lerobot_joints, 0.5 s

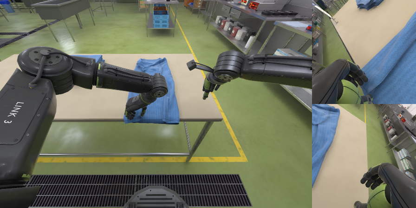R joints 114 49 -112 114 65 -77 89, 511 -229 935, 1 0 -100, 94 -35 1, 41, tips 15 19 124, 21 75 125, 4 75 125, -12 76 122, -28 77 109. L joints 102 9 -115 91 88 -100 159, 468 88 836, 0 -2 -100, -17 -99 2, 27, tips 15 -26 124, 21 -68 125, 4 -68 126, -12 -69 122, -28 -70 109. Torso joints 332. Base. Head 0 47. Camera 102 -2 1300, 68 0 -73, 0 -100 0
{"right_j1.pos": 113.9, "right_j2.pos": 49.3, "right_j3.pos": -112.0, "right_j4.pos": 114.0, "right_j5.pos": 64.7, "right_j6.pos": -77.5, "right_j7.pos": 88.5, "right_grip.pos": 42, "right_thumb_x.pos": 14.6, "right_thumb_y.pos": 19.4, "right_thumb_z.pos": 124.0, "right_index_x.pos": 21.5, "right_index_y.pos": 74.9, "right_index_z.pos": 125.0, "right_middle_x.pos": 3.6, "right_middle_y.pos": 74.9, "right_middle_z.pos": 125.0, "right_ring_x.pos": -12.2, "right_ring_y.pos": 75.7, "right_ring_z.pos": 121.6, "right_little_x.pos": -27.8, "right_little_y.pos": 77.4, "right_little_z.pos": 109.4, "left_j1.pos": 101.7, "left_j2.pos": 9.3, "left_j3.pos": -115.3, "left_j4.pos": 90.9, "left_j5.pos": 88.3, "left_j6.pos": -99.9, "left_j7.pos": 158.7, "left_grip.pos": 28, "left_thumb_x.pos": 15.0, "left_thumb_y.pos": -26.2, "left_thumb_z.pos": 124.5, "left_index_x.pos": 20.7, "left_index_y.pos": -68.2, "left_index_z.pos": 125.1, "left_middle_x.pos": 4.2, "left_middle_y.pos": -68.3, "left_middle_z.pos": 125.6, "left_ring_x.pos": -12.3, "left_ring_y.pos": -68.7, "left_ring_z.pos": 121.6, "left_little_x.pos": -27.7, "left_little_y.pos": -70.4, "left_little_z.pos": 109.3, "t1.pos": 332.3, "forward.pos": 0.0, "left.pos": 0.0, "turn_left.pos": 0.0, "pan.pos": -0.1, "tilt.pos": 47.0}

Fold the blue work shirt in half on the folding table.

{"right_j1.pos": 113.9, "right_j2.pos": 49.3, "right_j3.pos": -112.0, "right_j4.pos": 114.0, "right_j5.pos": 64.7, "right_j6.pos": -77.5, "right_j7.pos": 88.6, "right_grip.pos": 42, "right_thumb_x.pos": 14.8, "right_thumb_y.pos": 19.4, "right_thumb_z.pos": 124.0, "right_index_x.pos": 21.4, "right_index_y.pos": 75.0, "right_index_z.pos": 125.0, "right_middle_x.pos": 3.7, "right_middle_y.pos": 75.0, "right_middle_z.pos": 124.9, "right_ring_x.pos": -12.2, "right_ring_y.pos": 75.3, "right_ring_z.pos": 121.6, "right_little_x.pos": -27.7, "right_little_y.pos": 77.2, "right_little_z.pos": 109.4, "left_j1.pos": 101.2, "left_j2.pos": 8.9, "left_j3.pos": -111.7, "left_j4.pos": 89.3, "left_j5.pos": 88.4, "left_j6.pos": -97.0, "left_j7.pos": 154.3, "left_grip.pos": 39, "left_thumb_x.pos": 14.9, "left_thumb_y.pos": -19.7, "left_thumb_z.pos": 124.4, "left_index_x.pos": 20.7, "left_index_y.pos": -73.5, "left_index_z.pos": 125.1, "left_middle_x.pos": 4.1, "left_middle_y.pos": -73.6, "left_middle_z.pos": 125.6, "left_ring_x.pos": -12.3, "left_ring_y.pos": -74.0, "left_ring_z.pos": 121.7, "left_little_x.pos": -27.7, "left_little_y.pos": -75.7, "left_little_z.pos": 109.3, "t1.pos": 332.3, "forward.pos": 0.0, "left.pos": 0.0, "turn_left.pos": 0.0, "pan.pos": -0.1, "tilt.pos": 47.0}
